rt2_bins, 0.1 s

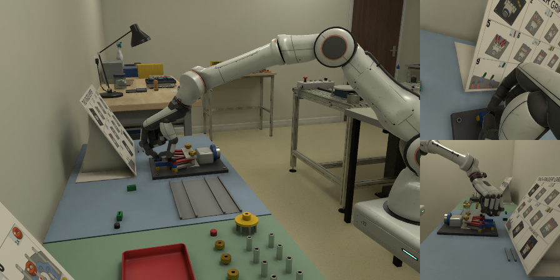R 688 -465 872, 3 2 -100, 72 -69 1, 0, tips 25 52 154, 26 81 156, 9 64 89, -14 61 79, -31 59 72. Base. Camera 853 691 1264, -28 -92 -28, -96 29 -2

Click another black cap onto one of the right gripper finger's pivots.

0 119 111 131 127 127 122 255 128 128 128 128 128 128 128 128 128 128 128 128 128 128 128 128 128 128
